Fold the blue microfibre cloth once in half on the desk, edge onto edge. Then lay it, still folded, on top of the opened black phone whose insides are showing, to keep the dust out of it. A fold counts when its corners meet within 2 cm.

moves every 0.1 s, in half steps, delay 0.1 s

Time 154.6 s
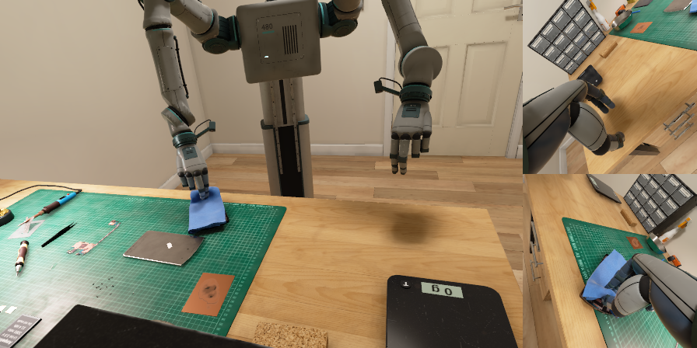C526 R448609454500600500533500406003t512540622i518557621m506557623r492528564l483531556e434481501 L568590426500600501546499589044t515482622i524423623m507423623r491469578l482467570e570478502

hold
Rt509539476i502481493
Rt507527485i503489496m499488493r500501502l500500502
Rt504502496i505503500m500505498r499502506l500500508
Rt503483500i505515501m500513499r499501507l500500509
Rt502479500i503517501m500517500r500500507l500501511
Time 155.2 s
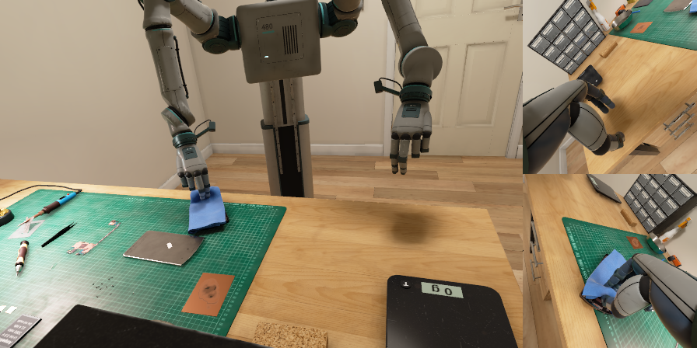C526 R448609454500600500533500406008t514538621i521561622m506561622r492530569l483531561e434481501 L568590426500600501546499589044t515482622i524423623m507423623r491469578l482467570e570478502

Rt501480501i502514501m500514501r500500506
Rt500492500i501505500m500506500r500501503l500501506
Rt500499500r500501502l500501502
Ri500499500m500499500r500501501l500501502
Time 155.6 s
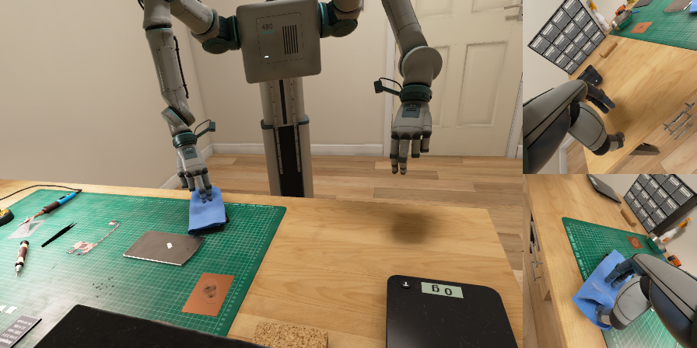C526 R448609454500600500533500406043t515518622i524576623m506576623r492531577l482532570e434481501 L568590426500600501546499589044t515482622i524423623m507423623r491469578l482467570e570478502

R498500501
hold
R500498503
R500494503
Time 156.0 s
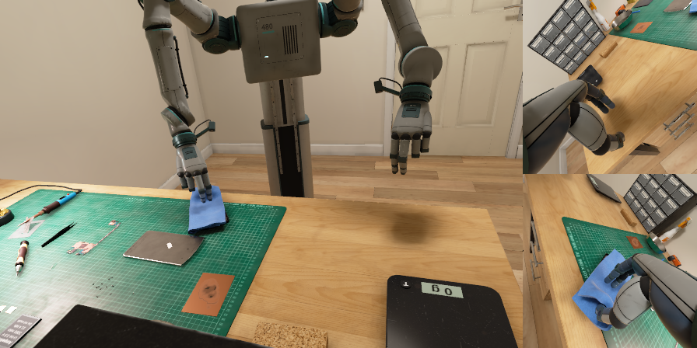C526 R447609454500600500533500406041t515519622i524575623m506575623r492531578l482532571e434481501 L568590426500600501546499589044t515482622i524423623m507423623r491469578l482467570e570478502

R498486507
R496478511
R494478515
R494484521
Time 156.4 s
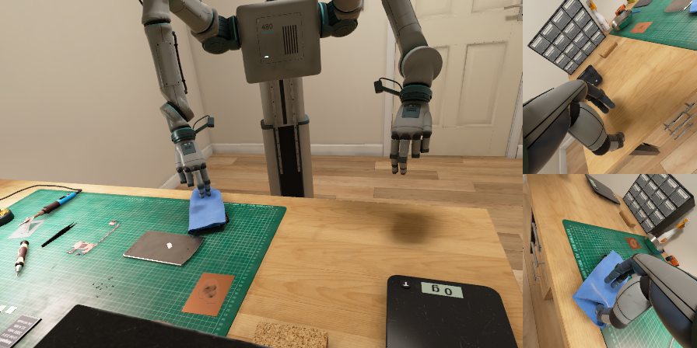C526 R447606456500600500533500406041t515519622i524575623m506575623r492531578l482532571e433478504 L568590426500600501546499589044t515482622i524423623m507423623r491469578l482467570e570478502

R491496523
R489510525
R493528519
R495540512
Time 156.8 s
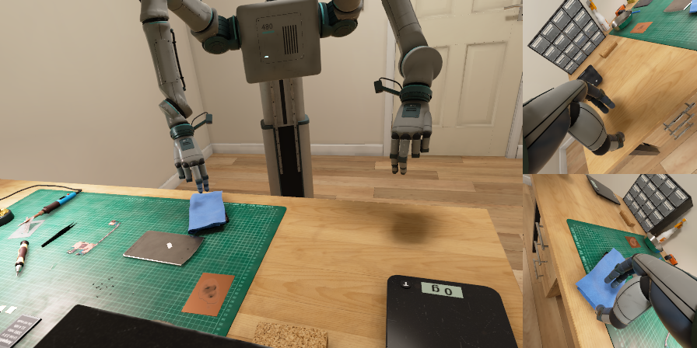C526 R445606461500600500533500406041t515519622i524575623m506575623r492531578l482532571e432477506 L568590426500600501546499589044t515482622i524423623m507423623r491469578l482467570e570478502

R498532507
R500516503
hold
R500496500
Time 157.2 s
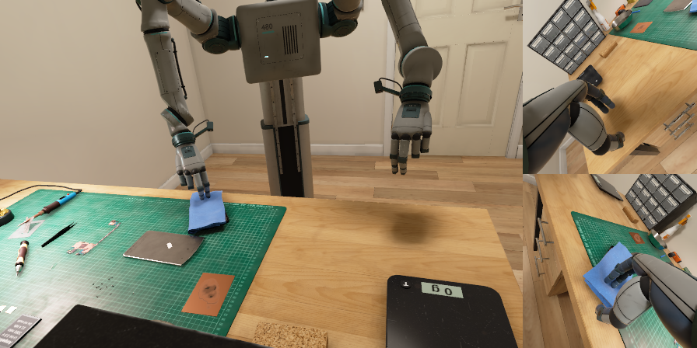C526 R445612462500600500533500406041t515519622i524575623m506575623r492531578l482532571e432481502 L568590426500600501546499589044t515482622i524423623m507423623r491469578l482467570e570478502

R500476503
R498454504
R498434507
R498424510500498500500
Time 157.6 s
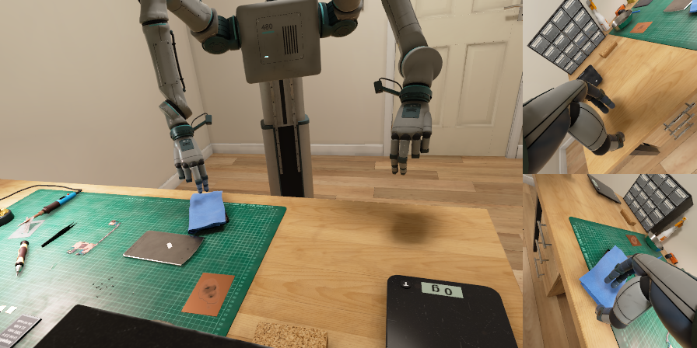C526 R444607462500600500533500406041t515519622i524575623m506575623r492531578l482532571e431477506 L568590426500600501546499589044t515482622i524423623m507423623r491469578l482467570e570478502

R496414514
R496414514
R496428514
R496450511
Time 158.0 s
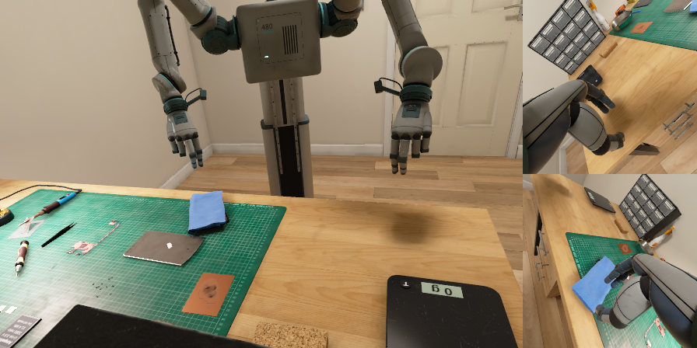C526 R443587465500600499534499406041t515520622i524575623m506575623r492531578l482532571e428464522 L568590426500600501546499589044t515482622i524423623m507423623r491469578l482467570e570478502

R498474507
R498492501
hold
hold
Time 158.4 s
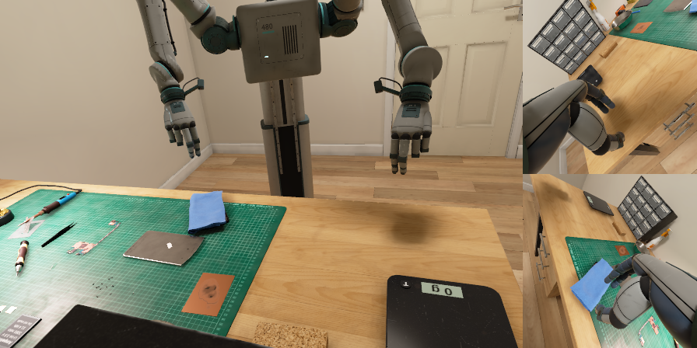C526 R443582467500600500534500406041t515520622i524575623m506575623r492531578l482532571e424461531 L568590426500600501546499589044t515482622i524423623m507423623r491469578l482467570e570478502

R502504493500492500500t500494500i500507500m500507500
R504508486499484498500t500482500i500518499m500518500
R502512477499478498500t500472500i500527496m500528500
R501514470499474498500i500520496
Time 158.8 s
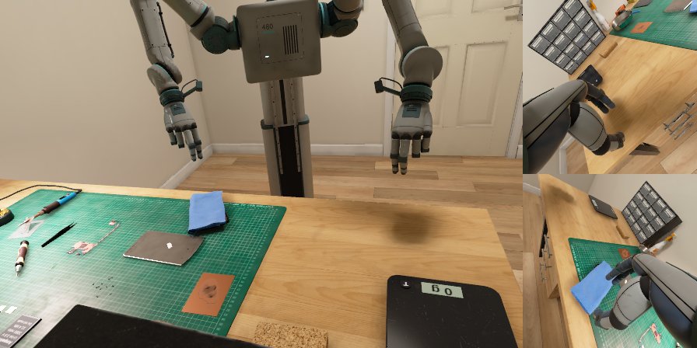C526 R444583465500600499541499409066t515508622i524588623m506588623r492531578l482532571e418465533 L568590426500600501546499589044t515482622i524423623m507423623r491469578l482467570e570478502

R501514467497472497500e374646549
R506516466499468496500e403652537
R508518467499464496500
R506518464497464497500
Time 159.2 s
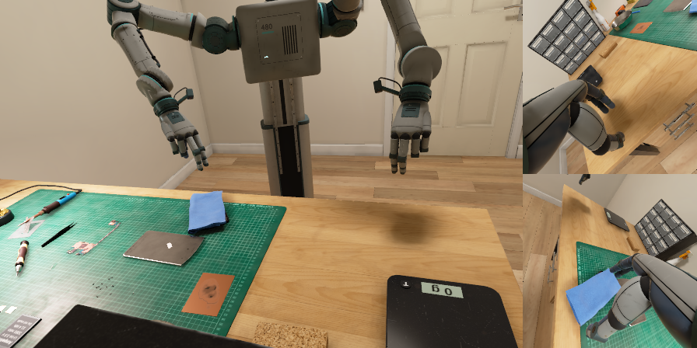C526 R445586457503600499561497421093t515491622i524603619m506605623r492531578l482532571e394492541 L568590426501600501546499589044t515482622i524423623m507423623r491469578l482467570e570478502

R500518463497466497500
R499518464497466497500
R503514463497466497500
R505514462497466497500
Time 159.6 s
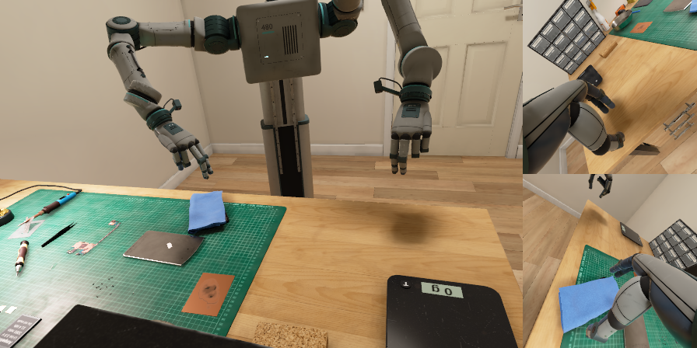C526 R446590449505600498580495440093t515491622i524603619m506605623r492531578l482532571e391508536 L568590426501600501546499589044t515482622i524423623m507423623r491469578l482467570e570478502

R507516462496466495500
R506516464496466495500
R506516464497466497500
R506516464497464497500
